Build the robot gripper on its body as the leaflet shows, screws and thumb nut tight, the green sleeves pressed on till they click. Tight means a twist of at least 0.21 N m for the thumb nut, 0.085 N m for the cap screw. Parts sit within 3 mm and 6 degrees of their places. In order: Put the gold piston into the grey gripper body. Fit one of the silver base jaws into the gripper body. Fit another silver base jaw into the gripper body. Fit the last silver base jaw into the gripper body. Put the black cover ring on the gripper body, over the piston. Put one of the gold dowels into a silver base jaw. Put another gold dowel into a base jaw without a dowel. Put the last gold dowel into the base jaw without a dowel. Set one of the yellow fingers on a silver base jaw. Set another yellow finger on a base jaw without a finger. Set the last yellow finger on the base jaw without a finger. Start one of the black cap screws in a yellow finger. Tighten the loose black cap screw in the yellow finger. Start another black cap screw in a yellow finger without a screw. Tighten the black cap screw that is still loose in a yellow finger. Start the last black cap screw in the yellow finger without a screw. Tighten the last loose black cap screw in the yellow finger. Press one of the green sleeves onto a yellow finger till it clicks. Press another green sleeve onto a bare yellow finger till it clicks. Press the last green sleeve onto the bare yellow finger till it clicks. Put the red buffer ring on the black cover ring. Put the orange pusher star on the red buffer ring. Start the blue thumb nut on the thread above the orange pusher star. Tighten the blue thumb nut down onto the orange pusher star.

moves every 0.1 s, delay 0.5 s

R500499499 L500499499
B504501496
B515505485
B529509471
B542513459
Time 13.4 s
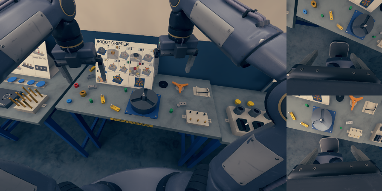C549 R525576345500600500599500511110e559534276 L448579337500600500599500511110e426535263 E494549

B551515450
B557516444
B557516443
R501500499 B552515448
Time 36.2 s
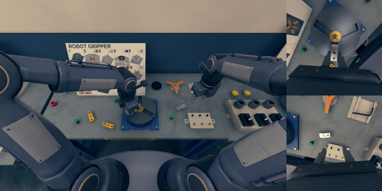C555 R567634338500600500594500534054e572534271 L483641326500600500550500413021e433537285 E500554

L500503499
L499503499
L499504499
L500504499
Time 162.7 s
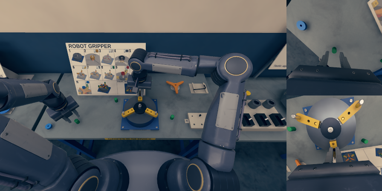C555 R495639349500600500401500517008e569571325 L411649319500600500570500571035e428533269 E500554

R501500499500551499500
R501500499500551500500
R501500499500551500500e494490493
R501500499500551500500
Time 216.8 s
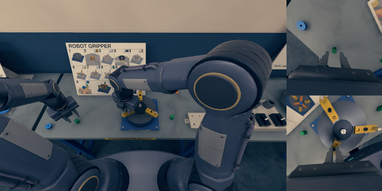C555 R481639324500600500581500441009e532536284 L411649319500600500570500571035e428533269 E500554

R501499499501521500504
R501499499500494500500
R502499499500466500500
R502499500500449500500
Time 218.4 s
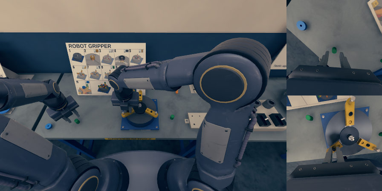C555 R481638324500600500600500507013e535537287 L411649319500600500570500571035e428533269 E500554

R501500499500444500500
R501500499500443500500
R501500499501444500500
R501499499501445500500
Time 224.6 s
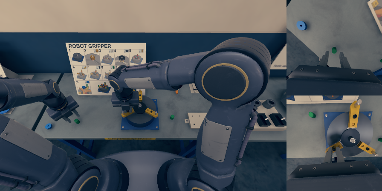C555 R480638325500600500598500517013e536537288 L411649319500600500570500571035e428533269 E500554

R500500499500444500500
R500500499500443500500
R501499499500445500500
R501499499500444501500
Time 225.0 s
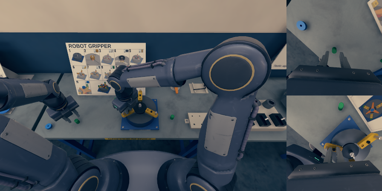C555 R480638325500600500553500585013e540539294 L411649319500600500570500571035e428533269 E500554

R501500499500444501500
R501500499500444500500
R501500499500444500500
R501500499500443500500
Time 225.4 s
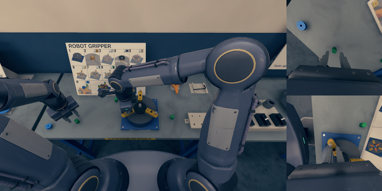C555 R480638325500600500473500596013e544542300 L411649319500600500570500571035e428533269 E500554

R501500499501448500500
R501499499501467500500
R501500499500489500500
hold
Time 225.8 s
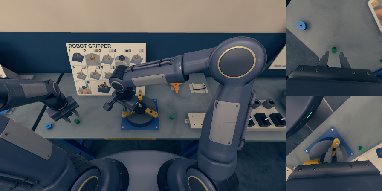C555 R480638325500600500411500545013e548546305 L411649319500600500570500571035e428533269 E500554

R500499499500500500487
hold
hold
R501500499
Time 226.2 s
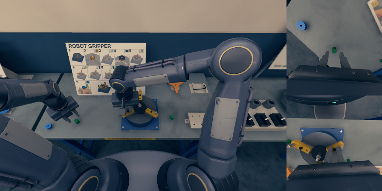C555 R480639325500600500401500487013e551550310 L411649319500600500570500571035e428533269 E500554

hold
hold
hold
hold
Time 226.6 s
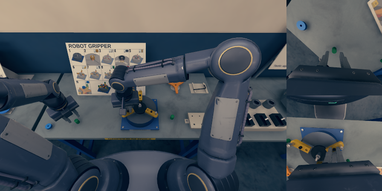C555 R480639325500600500401500486011e551550310 L411649319500600500570500571035e428533269 E500554

R501500499500523500500
R501500499500546500500
R501500499500555500500
R501500499500556500500e493491489
R501500499500556500500
R501500499500556500500
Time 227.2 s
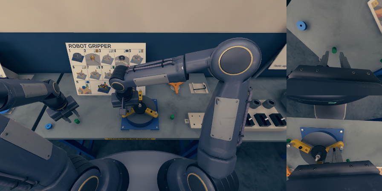C555 R480639325500600500400500490008e551550310 L411649319500600500570500571035e428533269 E500554

R501500499500557500500
R500500499500557500500
R500500499500557500500
R500500499500557500500
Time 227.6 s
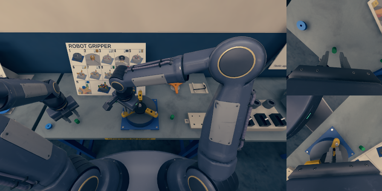C555 R480639325500600500424500565008e548546305 L411649319500600500570500571035e428533269 E500554

R500500499500557500500
R500500500500557500500
R501500500500557500500
R501500500500557500500
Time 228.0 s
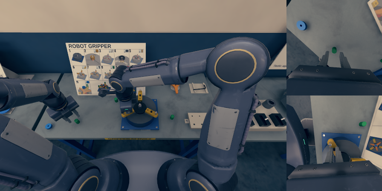C555 R480639325500600500496500600008e545542300 L411649319500600500570500571035e428533269 E500554

R501500500501556500500
R501500500501558500500
R501500500500556500500
R501500499500556500500
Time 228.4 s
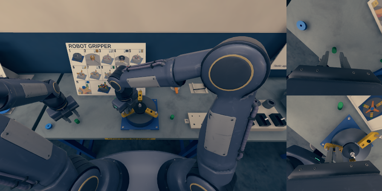C555 R480639324500600499572500569008e540539294 L411649319500600500570500571035e428533269 E500554

R501500499501556500500
R501500499501557500500
R501500499500555500500
R501500499500555500500
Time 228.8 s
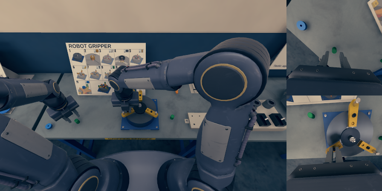C555 R480639325500600500600500493008e535537288 L411650320500600500570500571035e428533270 E500554

R501500499500557500500
R501500499500553500510
R501500499500533500505
R501500499501513500500
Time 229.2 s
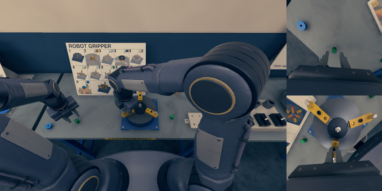C555 R480639325500600500563500423008e530536282 L411649320500600500570500571035e428533270 E500554

hold
hold
hold
hold
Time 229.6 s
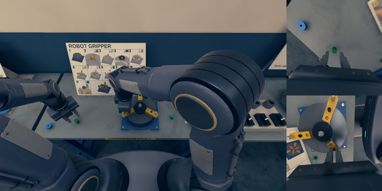C555 R480639325500600500491500400008e524536277 L411649319500600500570500571035e428533269 E500554

hold
hold
hold
R501499499500496500500
R501499499500477500500
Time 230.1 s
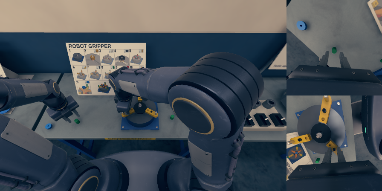C555 R480639325500600500486500401018e523536275 L411649319500600500570500571035e428533269 E500554

R501499499500456500500
R501499499500446500500
R501499499500444500500
R501499499500443500500
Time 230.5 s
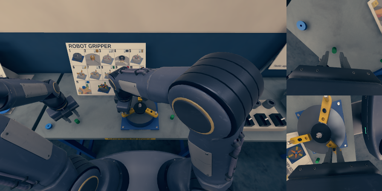C555 R480639325500600500487500401013e523536275 L411649319500600500570500571035e428533269 E500554

R501499499500443500500
R501500499500443500500
R501500499500443500500
R501499499500443500500
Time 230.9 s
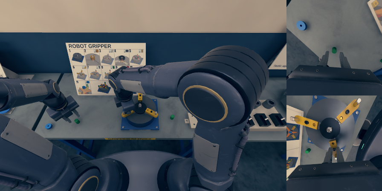C555 R480639324500600500547500412013e527536279 L411649319500600500570500571035e428533269 E500554

R501499499500444500500
R501499499500444500500
R501500499500444500500
R501500499500445500500
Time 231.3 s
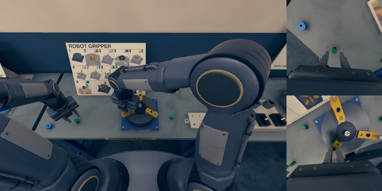C555 R480639324500600500597500477013e533537285 L411650319500600500570500571035e428533269 E500554

R501500499500443500500
R501499499500444500500
R501499499500443500500
R500500499500444500500
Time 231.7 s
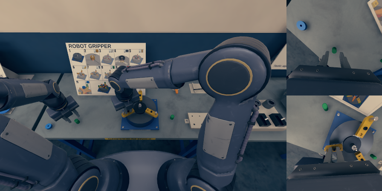C555 R480639324500600500583500555013e538538291 L411649319500600500570500571035e428533269 E500554

R500500499500444500500
R501500499500444500500
R501500499500443500500
R501500499500443500500
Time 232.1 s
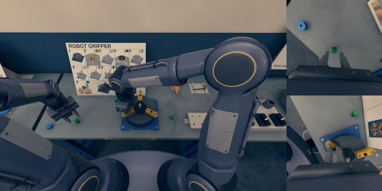C555 R480639324500600500515500599013e543541297 L411649319500600500570500571035e428533269 E500554

R501499500500448500500
R501499499500467500500
R501500499501488501500
hold
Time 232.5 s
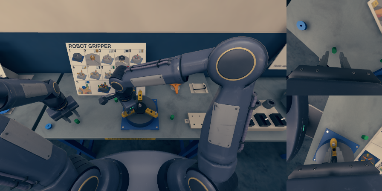C555 R480639324500600500437500578013e546544303 L411649319500600500570500571035e428533269 E500554

R501499499500500500487
hold
hold
hold
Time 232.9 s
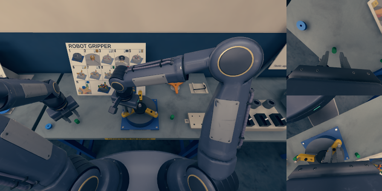C555 R480639324500600500404500528013e549548307 L411649319500600500570500571035e428533269 E500554

hold
hold
R500500499500523500500
R500500499500546500500
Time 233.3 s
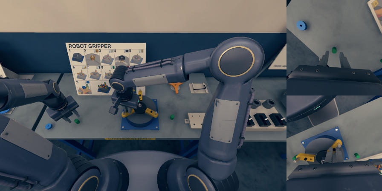C555 R480639324500600500404500528009e550548307 L411649319500600500570500571035e428533269 E500554

R500500499500556500500
R501500499500556500500
R501500499500556500500
R501500499500555500500
R501500499500556500500
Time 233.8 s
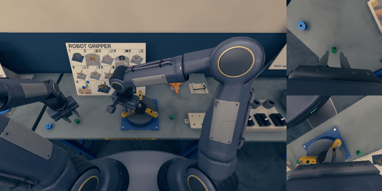C555 R480639324500600500413500549009e549547307 L410649319500600500570500571035e428533269 E500554

R501500499500556500500
R501500499500555500500e491495490
R501500499500556500500
R501500499500557500500
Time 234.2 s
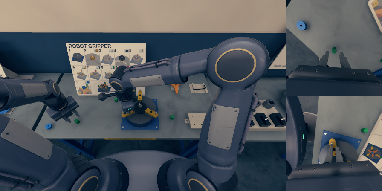C555 R480639324500600500477500597009e545543301 L411650319500600500570500571035e428533269 E500554

R501500499500557500500
R501500499500557500500
R501500499500557500500
R501500499500557500500
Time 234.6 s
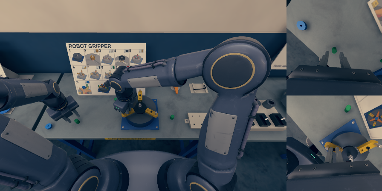C555 R480639324500600500555500583009e541540295 L411650319500600500570500571035e428533269 E500554

R501500499500557500500
R501500499500556500500
R501500499500556500500
R501500499500556500500
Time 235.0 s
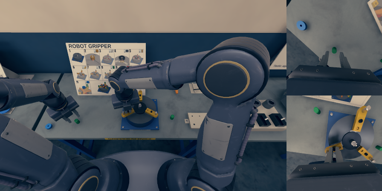C555 R480639325500600500599500515009e537538290 L411650319500600500570500571035e428533269 E500554

R501500499500556500500
R501500499500556500500
R501500499500553500510
R501500499501533500504
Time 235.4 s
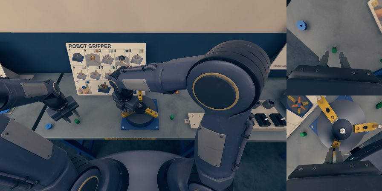C555 R480639325500600500578500437009e531536284 L411650319500600500570500571035e428533269 E500554

R501500499501513500500
R501500499500502500500
hold
hold
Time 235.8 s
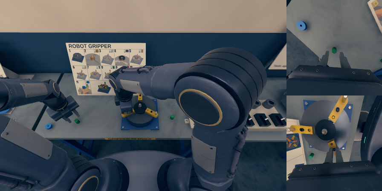C555 R480639325500600500507500400009e526536278 L411650319500600500570500571035e428533269 E500554

R501499499500496500500
R501499499500477500500
R501499500500456500500
R501499500500445500500
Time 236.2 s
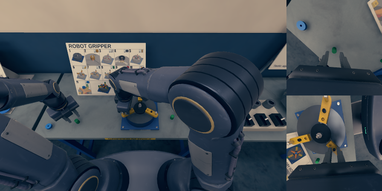C555 R480639325500600500486500401013e523536276 L411650319500600500570500571035e428533269 E500554

R501499499500443500500
R500499499500444501500
R501499499500444501500
R501499499500444500500
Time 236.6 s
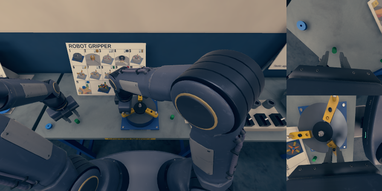C555 R480639324500600500509500400013e524536277 L411650319500600500570500571035e428533269 E500554

R501499499500444500500
R500499499500443500500
R501500499500443500500
R501500499500443500500
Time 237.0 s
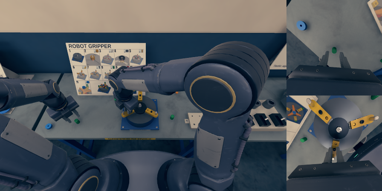C555 R480639325500600500579500439013e530536283 L411650319500600500570500571035e428533269 E500554

R501500499500444500500
R501499499500444500500
R501499499500443500500
R501500499500444500500
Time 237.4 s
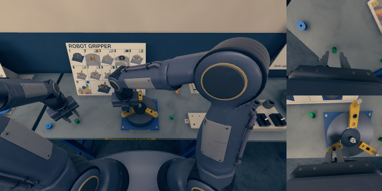C555 R480639325500600500598500518013e535537289 L411650319500600500570500571035e428533269 E500554

R501500499500444500500
R501499499500444501500
R501499499500443501500
R501500499500444500500
